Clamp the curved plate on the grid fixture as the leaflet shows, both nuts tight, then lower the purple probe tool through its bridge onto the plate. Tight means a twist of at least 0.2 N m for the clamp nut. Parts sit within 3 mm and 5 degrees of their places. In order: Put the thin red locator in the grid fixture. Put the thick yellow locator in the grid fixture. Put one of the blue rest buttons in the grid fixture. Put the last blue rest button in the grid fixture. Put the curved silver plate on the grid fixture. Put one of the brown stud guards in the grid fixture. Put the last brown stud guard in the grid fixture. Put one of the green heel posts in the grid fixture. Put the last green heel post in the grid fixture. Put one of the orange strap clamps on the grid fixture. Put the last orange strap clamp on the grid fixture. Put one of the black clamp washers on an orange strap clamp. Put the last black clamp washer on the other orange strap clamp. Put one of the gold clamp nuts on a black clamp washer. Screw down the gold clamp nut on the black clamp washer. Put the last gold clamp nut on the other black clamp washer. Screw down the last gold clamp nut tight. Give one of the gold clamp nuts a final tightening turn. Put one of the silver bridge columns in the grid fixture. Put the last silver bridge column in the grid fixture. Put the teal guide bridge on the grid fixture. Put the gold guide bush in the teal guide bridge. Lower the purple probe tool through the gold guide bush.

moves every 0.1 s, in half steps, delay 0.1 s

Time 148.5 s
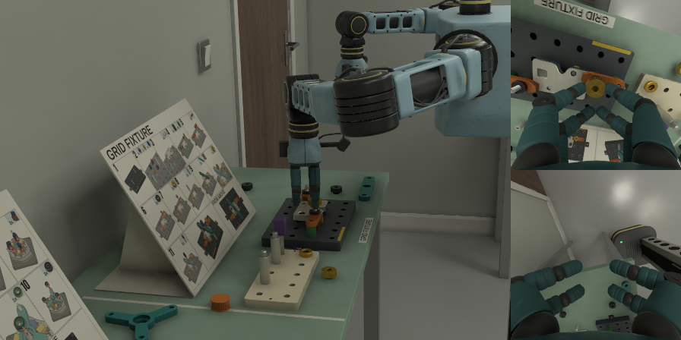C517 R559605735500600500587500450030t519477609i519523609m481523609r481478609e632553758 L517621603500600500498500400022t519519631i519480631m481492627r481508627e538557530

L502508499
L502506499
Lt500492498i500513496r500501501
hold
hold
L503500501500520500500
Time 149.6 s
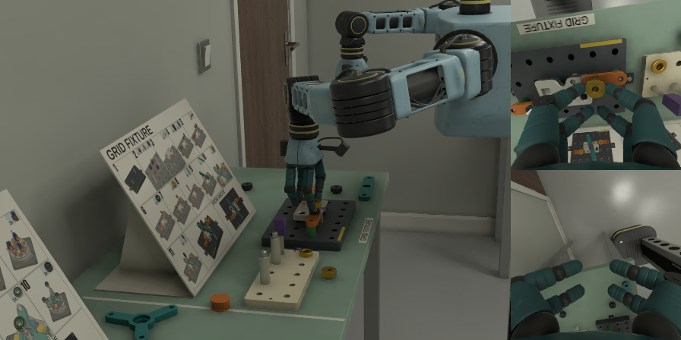C517 R559605735500600500587500450030t519477609i519523609m481523609r481478609e632553758 L518622605500600500453500412023t518519631i519480631m481490628r481510628e536557531

L521500512500644500500i500511497
L524500508500646500500t500492498i500513496m500502500r500498499
L526502503500646500500t500491497i500514495m500504499r500496498
L526502499500646500500i500514495
L526500494500646500500m500502499r500498499e504492494
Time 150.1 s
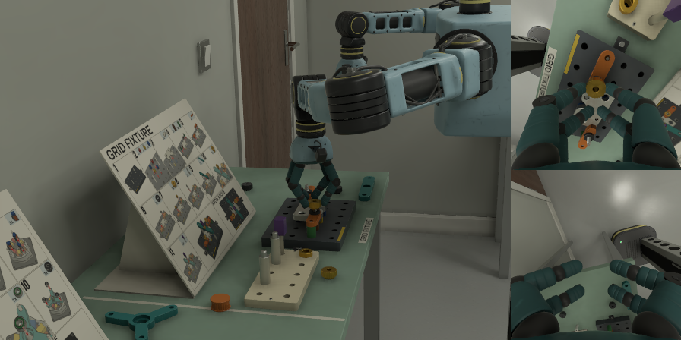C517 R559605736500600500587500450030t519477609i519523609m481523609r481478609e632553758 L522622608500600500400500494022t518519631i519481631m481491628r481508628e535557533

L523500489500646500500i500513496r500501500
L522500485500646500500
L519500480500646500500t500492497i500512496m500499500
L516500477499646498500t500491497
L510500475499644498500i500513496r500499500
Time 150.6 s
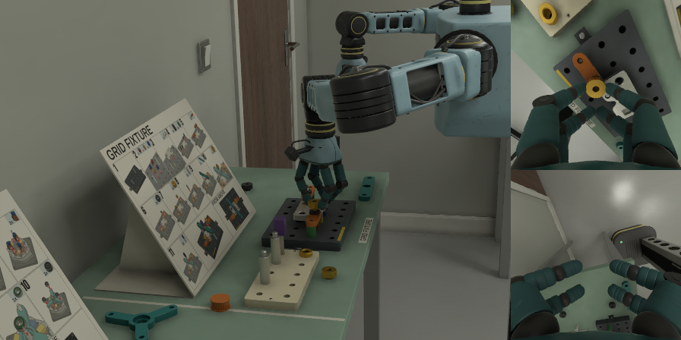C517 R559605736500600500587500450030t519477609i519523609m481523609r481478609e632553758 L526622605499600500445500583022t518519631i519481631m481492627r481509627e537556531

L506500475499644498500t500489497i500515495m500502499r500497499e515492481
L500500473500646500500t500488496i500516494m500504498r500496498e518490482
L497500475500646500500r500497499
L490500476500646500500t500489496m500502499
L488502479500646500500
